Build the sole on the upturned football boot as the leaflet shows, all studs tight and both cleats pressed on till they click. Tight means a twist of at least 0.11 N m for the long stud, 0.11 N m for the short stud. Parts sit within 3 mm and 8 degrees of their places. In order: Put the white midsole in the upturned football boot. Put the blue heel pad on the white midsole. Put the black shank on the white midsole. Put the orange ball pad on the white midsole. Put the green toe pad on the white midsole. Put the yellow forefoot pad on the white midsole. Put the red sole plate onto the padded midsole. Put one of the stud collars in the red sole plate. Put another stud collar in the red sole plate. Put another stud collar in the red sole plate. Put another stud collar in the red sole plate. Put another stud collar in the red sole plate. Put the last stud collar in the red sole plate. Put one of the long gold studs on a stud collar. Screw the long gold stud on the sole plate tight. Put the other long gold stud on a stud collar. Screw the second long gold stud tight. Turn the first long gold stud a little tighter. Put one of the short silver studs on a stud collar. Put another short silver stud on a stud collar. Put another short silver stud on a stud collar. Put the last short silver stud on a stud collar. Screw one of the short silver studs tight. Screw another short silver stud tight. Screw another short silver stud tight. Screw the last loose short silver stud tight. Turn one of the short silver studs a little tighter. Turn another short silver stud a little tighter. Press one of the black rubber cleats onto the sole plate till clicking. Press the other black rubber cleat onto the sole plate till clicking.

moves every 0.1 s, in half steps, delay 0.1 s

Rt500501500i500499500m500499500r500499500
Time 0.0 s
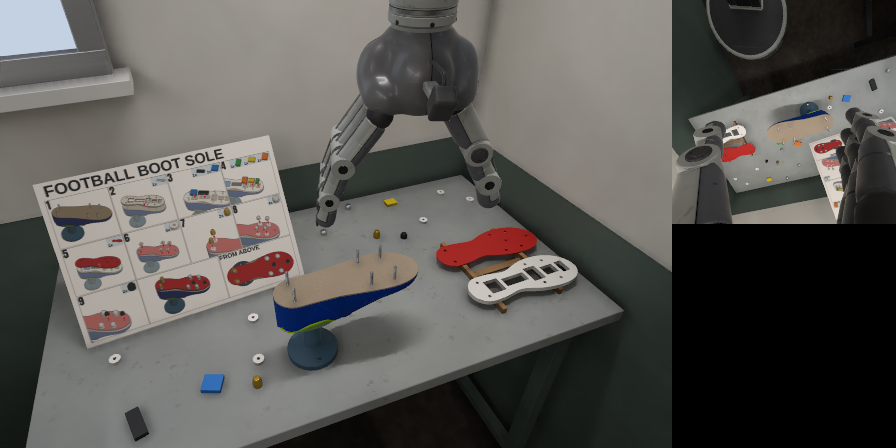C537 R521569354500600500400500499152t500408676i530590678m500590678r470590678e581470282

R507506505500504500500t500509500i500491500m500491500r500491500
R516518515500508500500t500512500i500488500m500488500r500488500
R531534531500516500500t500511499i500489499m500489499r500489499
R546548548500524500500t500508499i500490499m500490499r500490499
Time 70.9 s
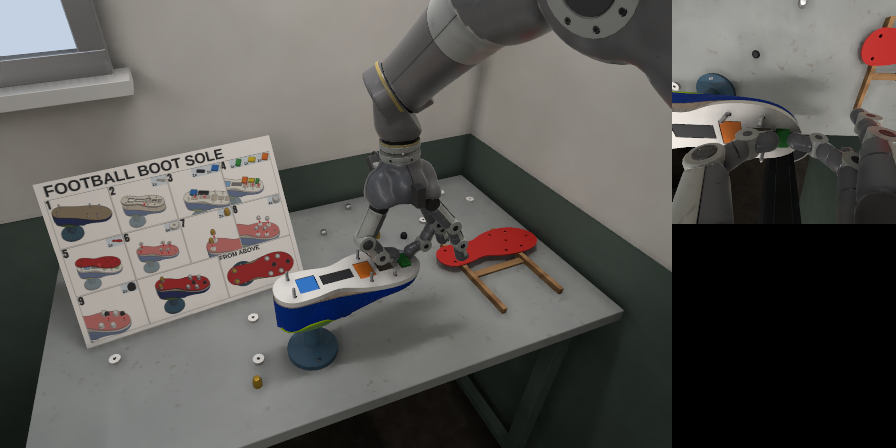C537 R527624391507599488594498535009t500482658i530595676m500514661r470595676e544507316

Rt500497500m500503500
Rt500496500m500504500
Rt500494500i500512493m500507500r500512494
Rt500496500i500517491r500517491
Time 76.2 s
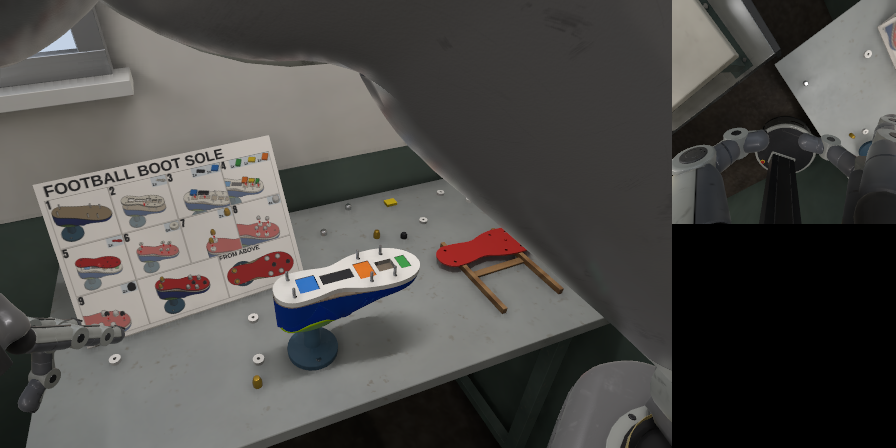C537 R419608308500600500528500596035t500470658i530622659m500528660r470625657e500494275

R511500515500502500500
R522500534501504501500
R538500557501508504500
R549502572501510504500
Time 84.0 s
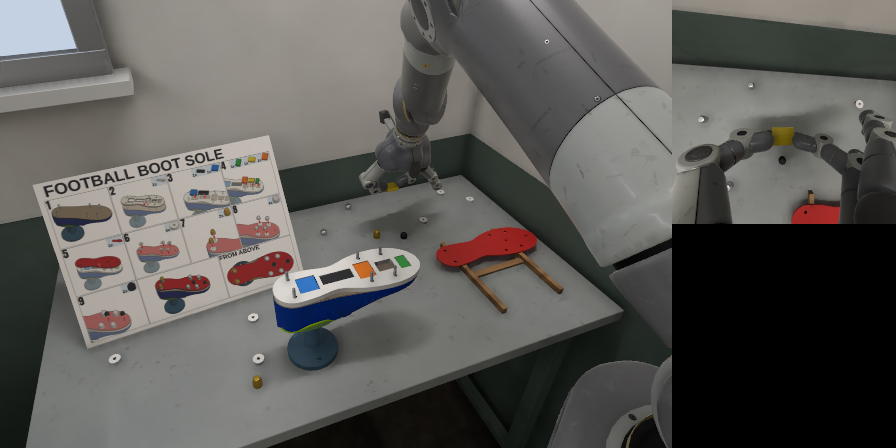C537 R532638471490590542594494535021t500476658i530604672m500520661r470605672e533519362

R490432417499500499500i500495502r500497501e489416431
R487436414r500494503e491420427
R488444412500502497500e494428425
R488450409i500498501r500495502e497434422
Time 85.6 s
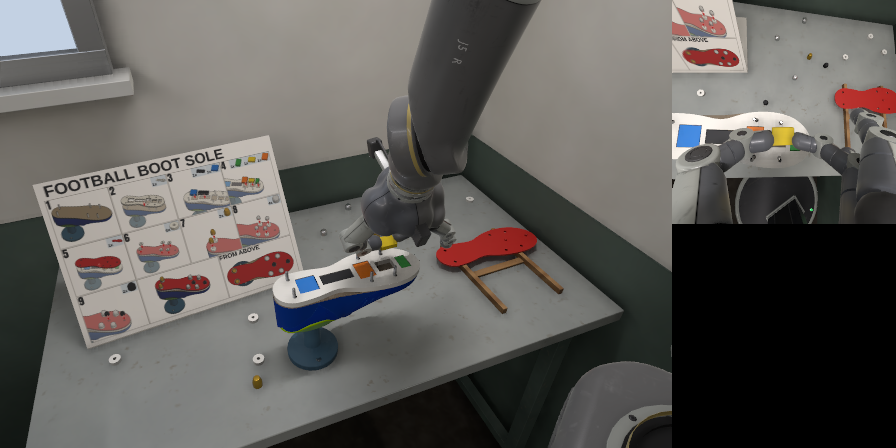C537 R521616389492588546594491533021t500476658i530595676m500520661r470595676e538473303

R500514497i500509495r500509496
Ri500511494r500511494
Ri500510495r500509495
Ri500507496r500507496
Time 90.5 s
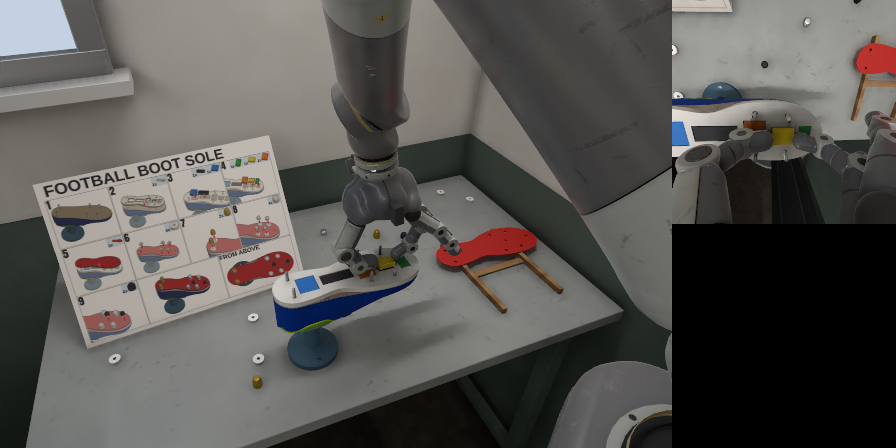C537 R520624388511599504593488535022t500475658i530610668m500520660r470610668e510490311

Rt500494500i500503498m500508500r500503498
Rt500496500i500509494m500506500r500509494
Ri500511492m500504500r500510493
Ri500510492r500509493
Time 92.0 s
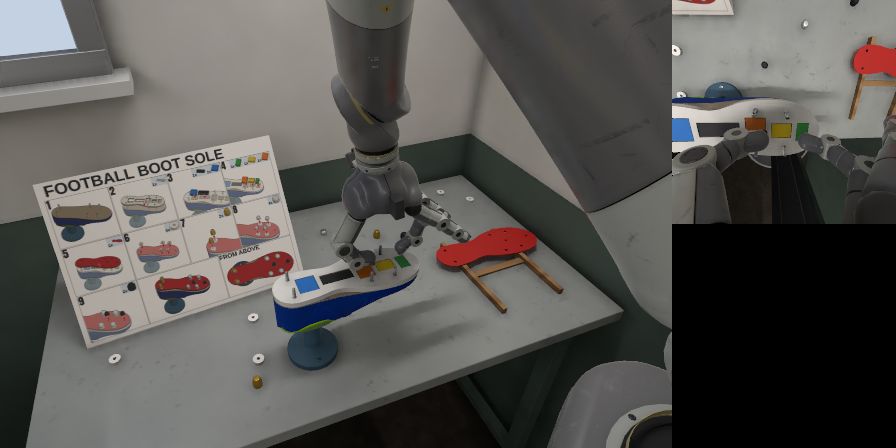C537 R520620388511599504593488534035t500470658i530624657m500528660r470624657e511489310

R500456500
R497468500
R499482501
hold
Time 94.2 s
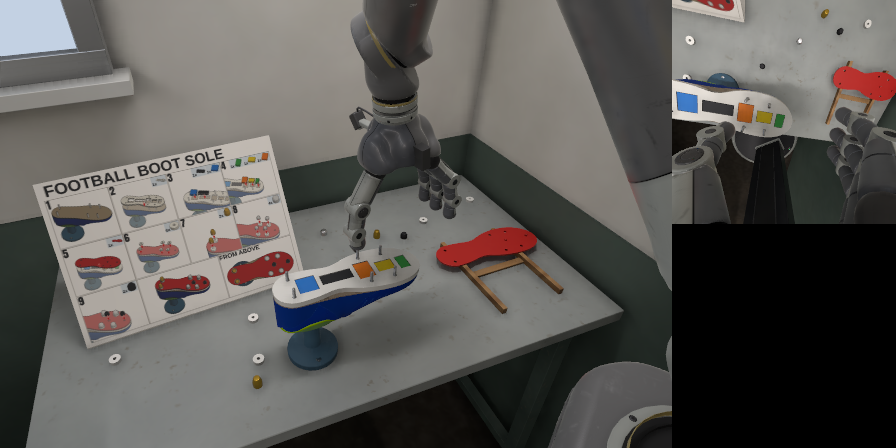C537 R527605395509599505583489554128t500422676i530574678m500573678r470575678e523481309

R577512568497450503500t500507500i500487500m500487500r500488500
R576526566497450503500t500508499i500488500m500490500r500488500
R570540566497450503500t500508499i500495500m500495500r500495500
R567550566500450503500t500509499i500496500m500497500r500495500
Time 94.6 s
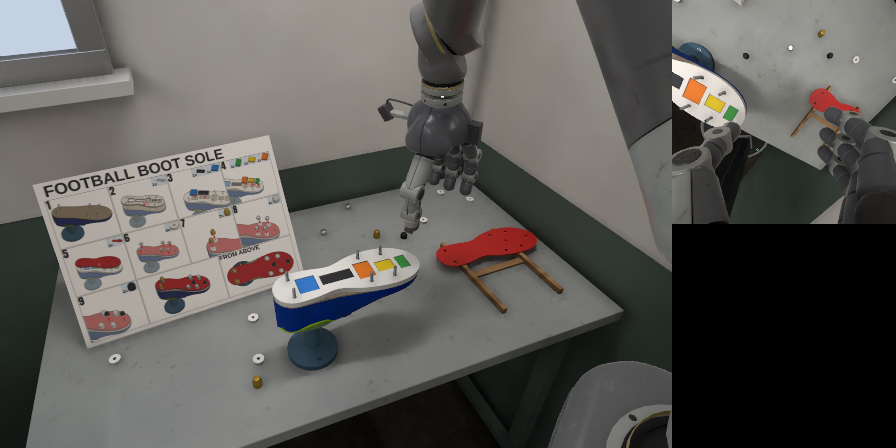C537 R544607410505600505557493582106t500429676i530559678m500558678r470560678e532483325

R565558563499450501500t500510500i500498500
R562562560499452501500t500501500i500497500m500497500
R558568555499452501500t500508501i500494500m500494500r500493500
R557572554499450501500t500504500i500499500m500500501r500499500
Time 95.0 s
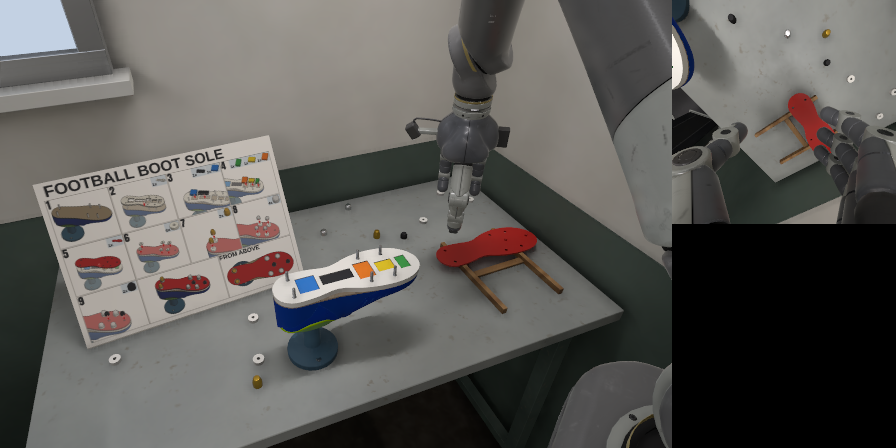C537 R558619424502600503522496597094t500438676i530556678m500556678r470556678e540492343

R554572554499450501500t500509500i500497500m500497500r500497500e544562570
R551572554499450501500t500501500i500503500m500503500r500503500
R541566546499456501500
R535558536500464500500
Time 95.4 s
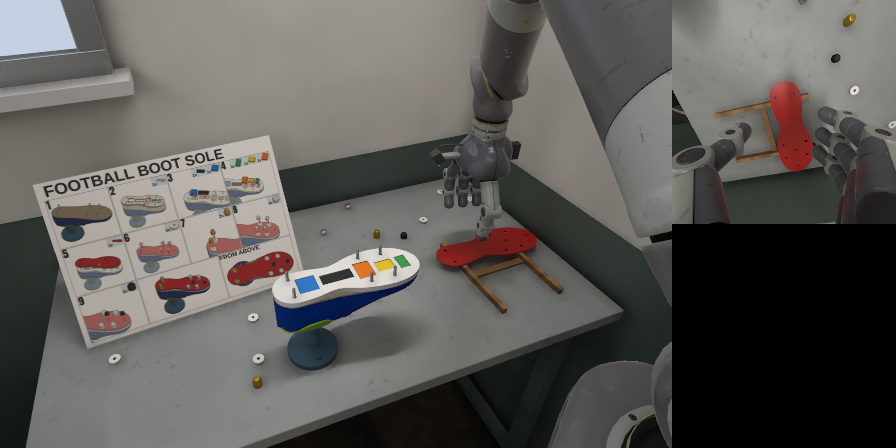C537 R569633435500600501489499599087t500444676i530553678m500553678r470553678e551506359

R524540524501476499500
R513524515501486499500
R505510506
R500504500500498500500
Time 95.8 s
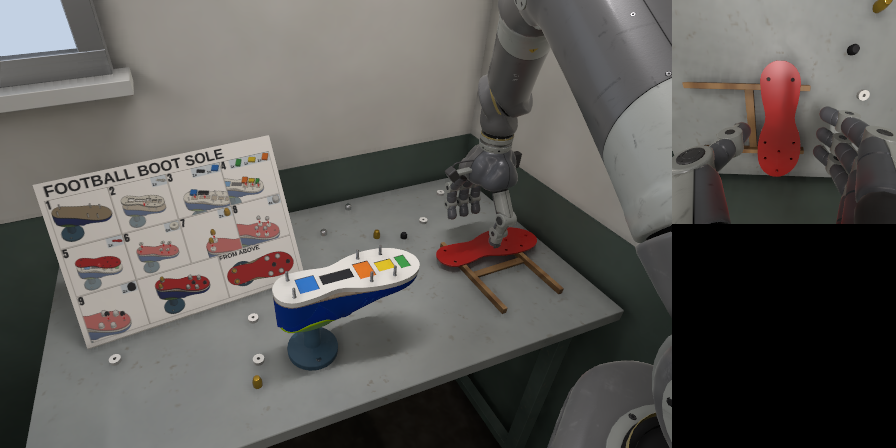C537 R576644442500600500465500594090t500442676i530555678m500555678r470555678e557515366

hold
hold
hold
R501518499
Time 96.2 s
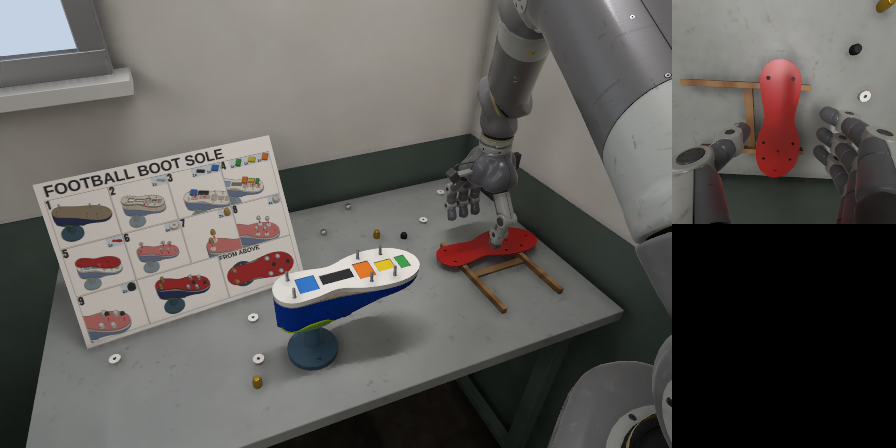C537 R576645442500600500464500593090t500442676i530555678m500555678r470555678e557516366

R501538499
R501550499
R500552497
R500540497503498500500
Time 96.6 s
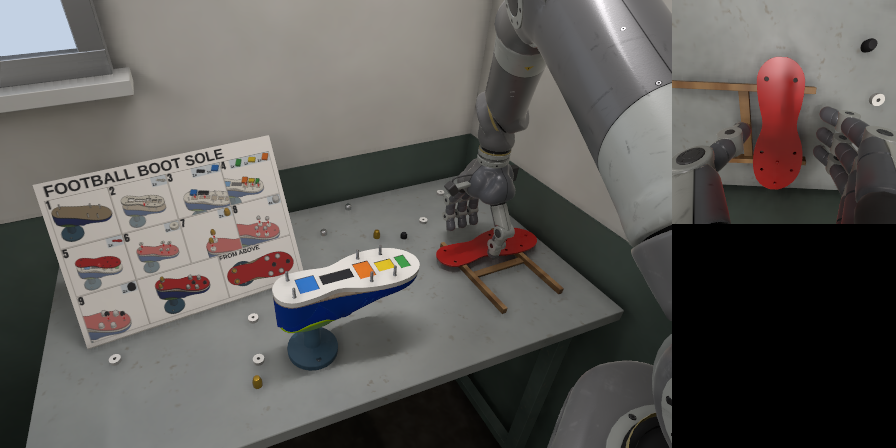C537 R576653442500600499464501593090t500442676i530555678m500555678r470555678e557520369

R499524499
R500510500
hold
hold
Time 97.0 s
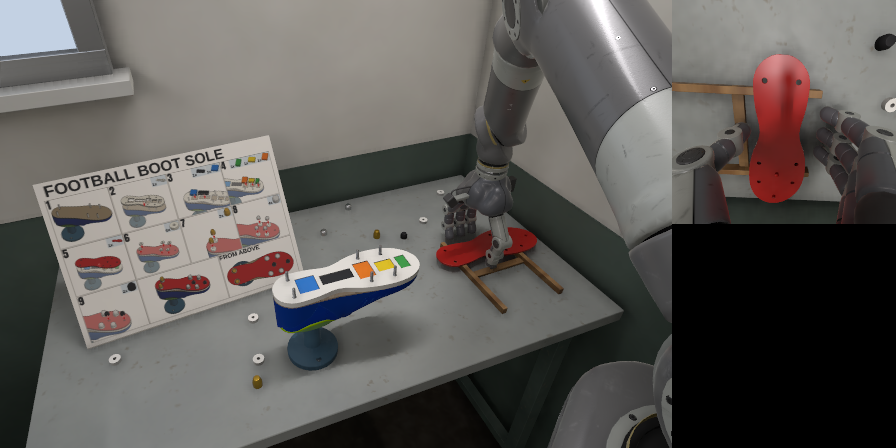C537 R576658442500600500463500593090t500442676i530555678m500555678r470555678e558523370

hold
Rt500504500i500495500m500495500r500495500
hold
Ri500495500m500495500r500495500
Rt500504500i500495500m500495500r500495500
Rt500504500i500495500m500495500r500495500
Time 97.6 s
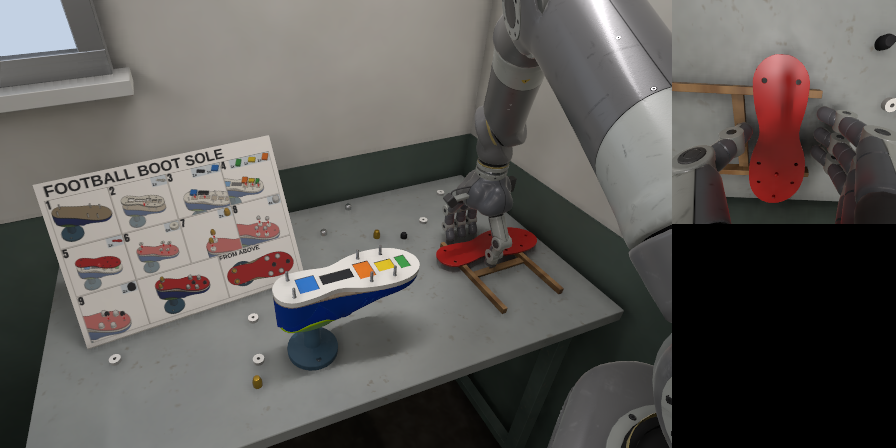C537 R576658442500600501463500593083t500445676i530551678m500551678r470551678e558523370

Rt500504500i500495500m500495500r500495500
Rt500504500i500495500m500495500r500495500
Rt500505500i500495500m500495500r500495500
Rt500505500i500495500m500495500r500495500
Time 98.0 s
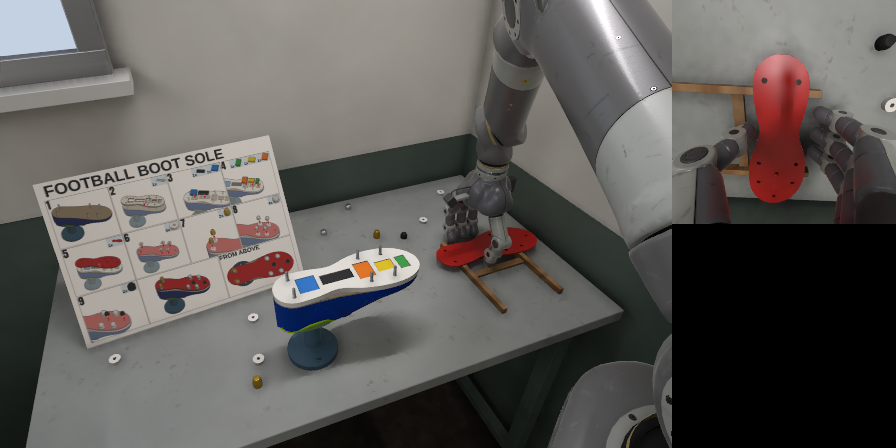C537 R576658442500600501463500593073t500449676i530546678m500546678r470546678e558523370

Rt500505500i500495500m500495500r500495500
Rt500505500i500495500m500495500r500495500
Rt500505500i500495500m500495500r500495500
Rt500500499i500495500m500495500r500500499
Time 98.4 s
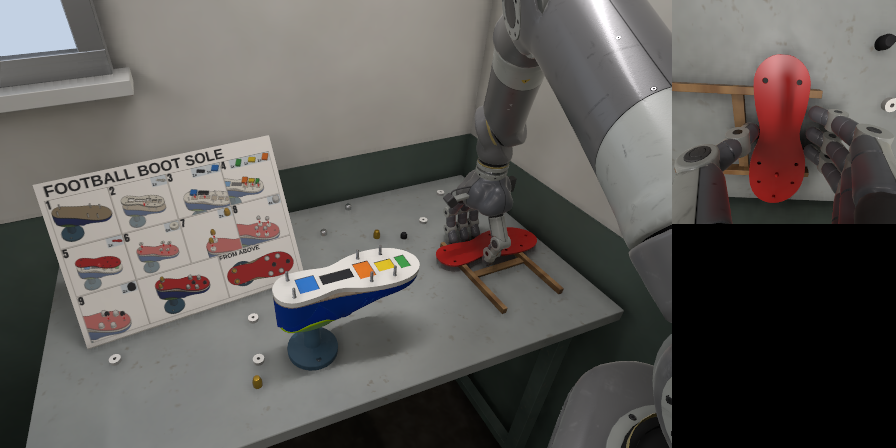C537 R576658442500600501463500593064t500453676i530541678m500541678r470541678e558523370

Ri500495500m500495500r500501500
Ri500499500m500495500
Ri500501500m500495500
Rm500495500
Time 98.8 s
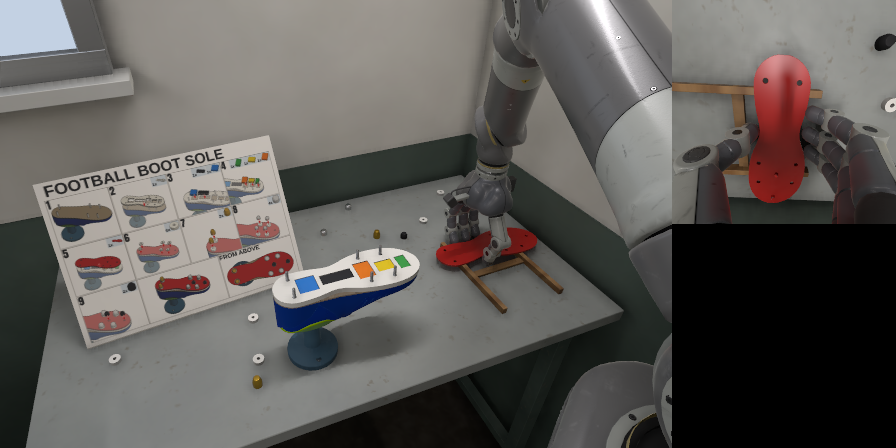C537 R576658442500600501463500593059t500454676i530536678m500535678r470541678e558523370

Rm500495500
Rt500504500i500497500m500498500r500498500
Rt500509499i500495499m500497499r500496499
Rt500512499i500493499m500496498r500494499
Ri500495499m500495498
Rt500511498i500494499m500493498r500494499
hold
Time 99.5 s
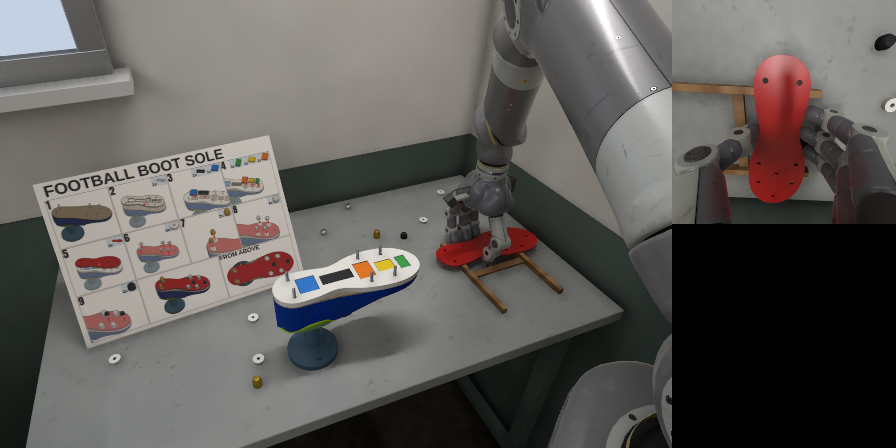C537 R576658442500600500463500593053t500455676i530535678m500532678r470539678e558523370

hold
R499486499
R496470498
R482454492
R464444484
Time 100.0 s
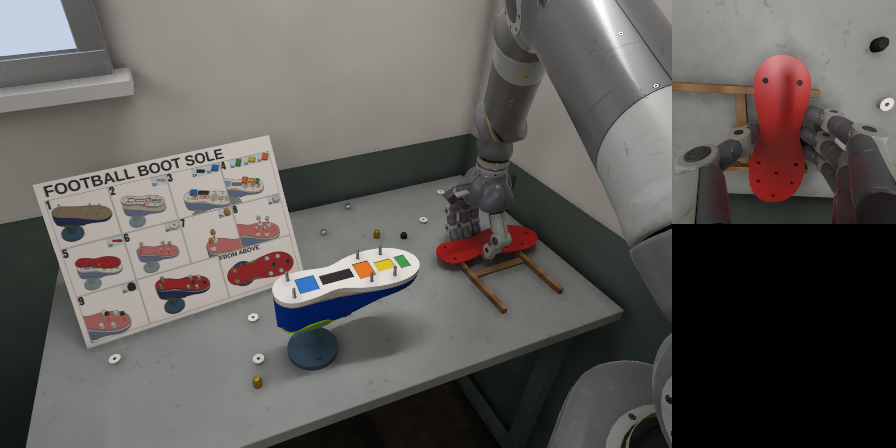C537 R576656442500600501463499593053t500456675i530535678m500532678r470539678e558521369

R440444476
R421450469499502499500
R415454469
R414454470
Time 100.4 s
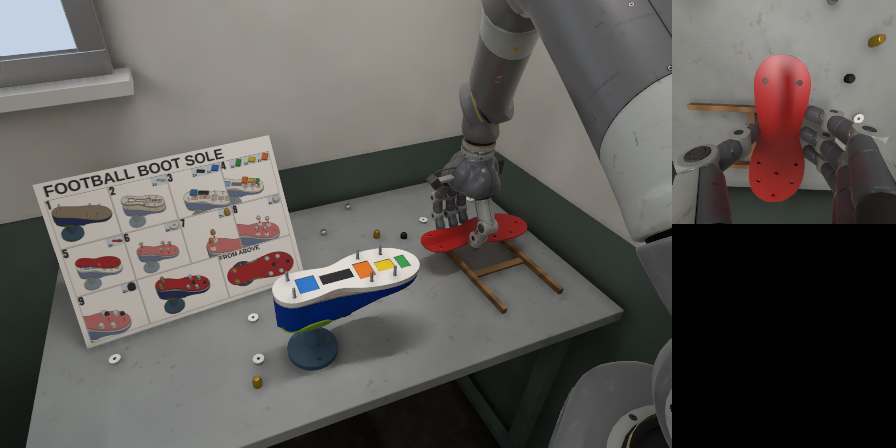C537 R566645437500600501463499593053t500456675i530535678m500532678r470539678e550510362

R415456469
R415456469
R414452470
R414450470499502501500
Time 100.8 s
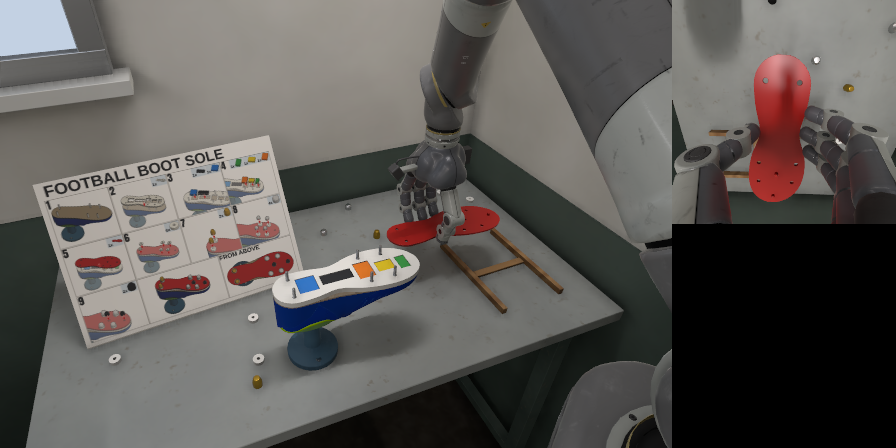C537 R548635431500600501464499593053t500456675i530535678m500532678r470539678e541502353

R417452470
R417456470
R417456467
R416456463e464480457
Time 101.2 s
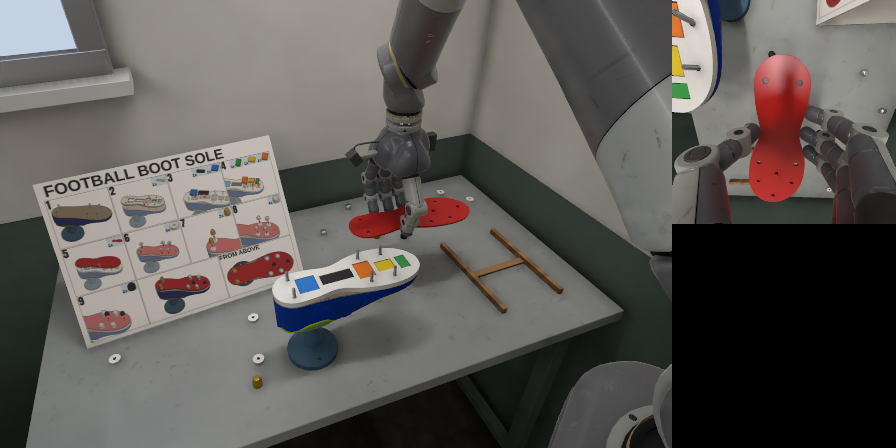C537 R526623423500600501465499594053t500456675i530535678m500532678r470539678e534496343

R416460457
R416466449499502499500
R422472441
R427478437
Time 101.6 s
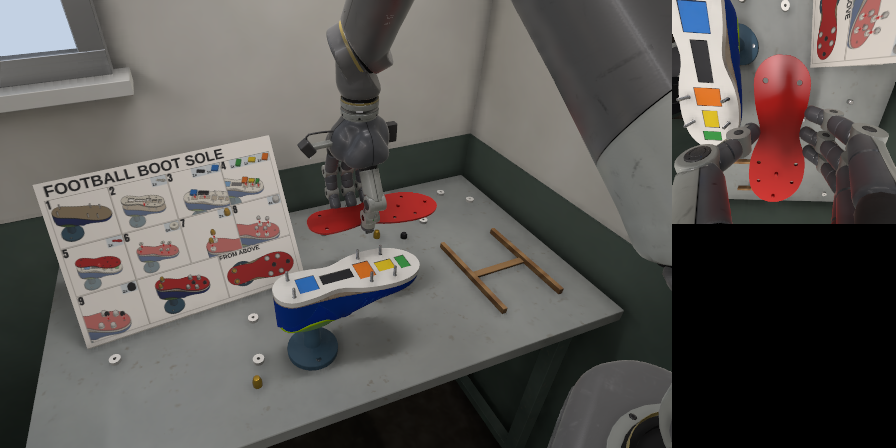C537 R510615415500600501465499594053t500456675i530535678m500532678r470539678e527491333

R433488429499500501500
R440498425
R453506432
R467510446
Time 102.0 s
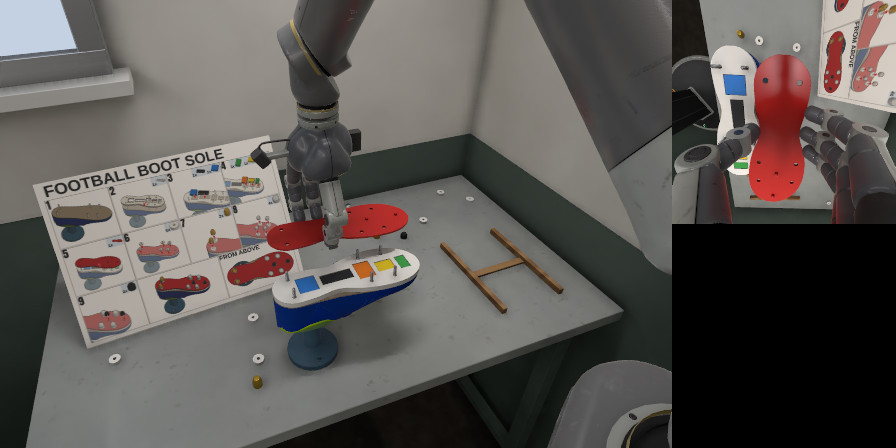C537 R493612398500600500466500594053t500456675i530535678m500532678r470539678e523486323

R479510462
R490506477
R495504488
hold
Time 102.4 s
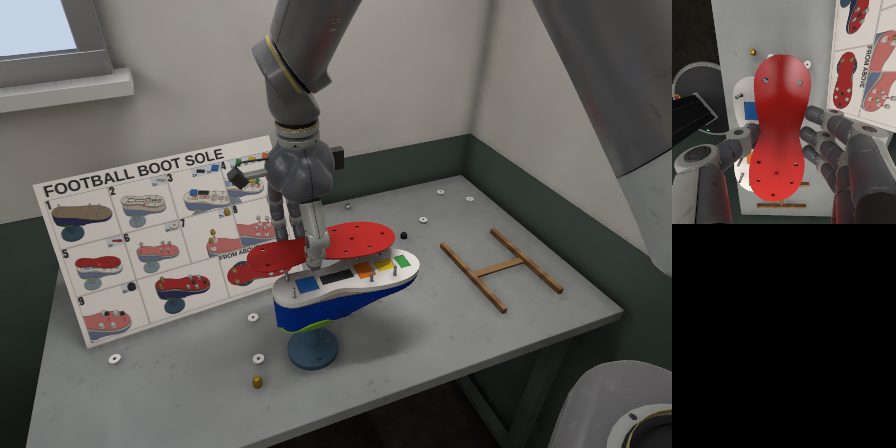C537 R488614389500600500466500594053t500456675i530535678m500532678r470539678e522485318

hold
hold
hold
R513500491
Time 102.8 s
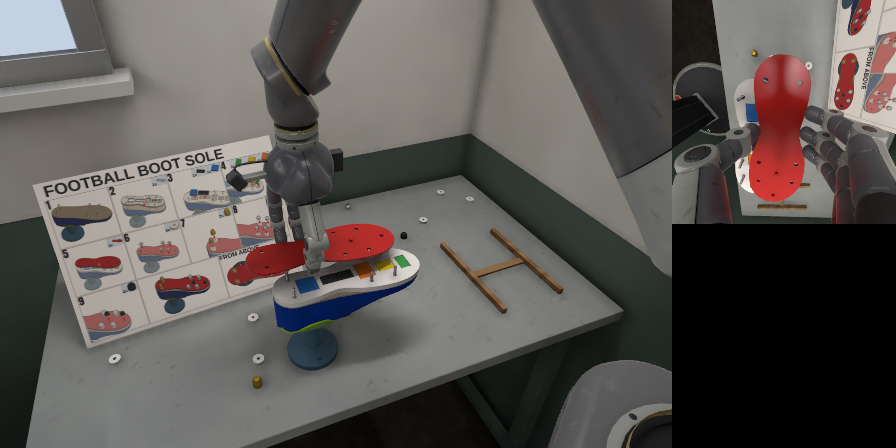C537 R488614389500600500466500594053t500456675i530535678m500532678r470539678e522485318

R528500480499500499500
R540500472499498499500
R544502471
R532506479500498497500
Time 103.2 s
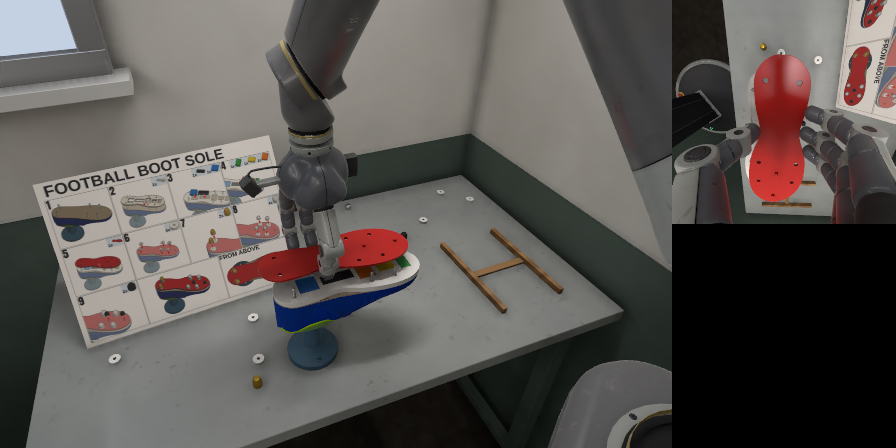C537 R494614384501600499465501594053t500456675i530535678m500532678r470539678e525482316

R518508490
R506508495
hold
hold
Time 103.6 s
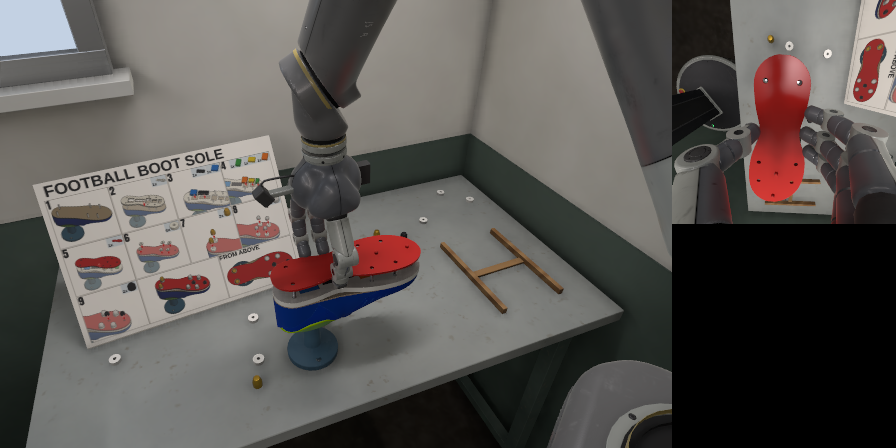C537 R498616382501600500464501593053t500456675i530535678m500532678r470539678e527481315

hold
R499500501
R500504503
R501508501
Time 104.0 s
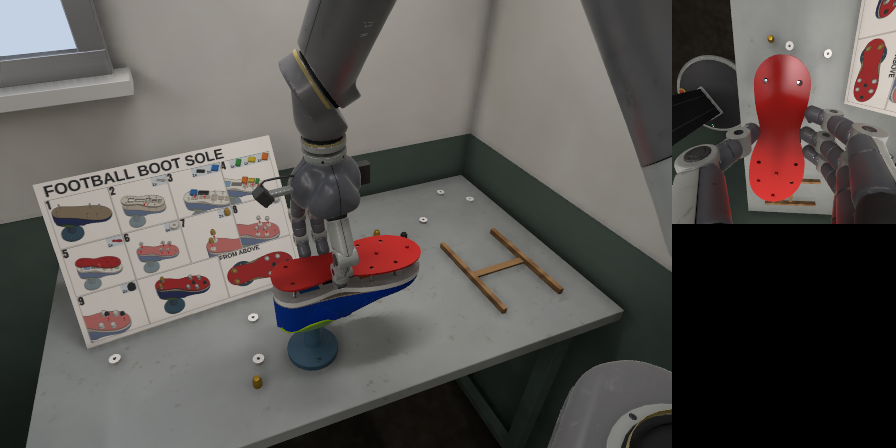C537 R498616382502600499464501593053t500456675i530535678m500532678r470539678e527481315

R501508501
R500508500
R500510500
R501510501
